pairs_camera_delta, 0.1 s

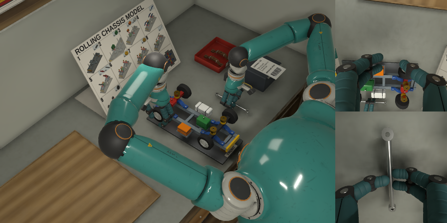R 244 -29 1772, 1 67 74, -64 57 -51, 3, tips 0 -11 129, 12 9 130, -12 9 131. L -33 22 1523, 1 67 74, -78 -46 42, 30, tips 0 24 145, 12 -22 146, -12 -23 147. Base. Camera 1315, -1 -67 -74

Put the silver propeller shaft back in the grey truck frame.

R: position x=+0 y=-3 z=-3 rotation rx=+0.0 ry=+0.0 rz=+0.0 grip=-3 thumb thumb_x=+0 thumb_y=+3 thumb_z=-2 index index_x=+0 index_y=-3 index_z=-2 middle middle_x=+0 middle_y=-3 middle_z=-1 | L: position x=+0 y=+0 z=+0 grip=-1 thumb thumb_x=+0 thumb_y=+0 thumb_z=+0 index index_x=+0 index_y=+0 index_z=+0 middle middle_x=+0 middle_y=+0 middle_z=+0 | base forward=+0 left=+0 turn_left=+0.0
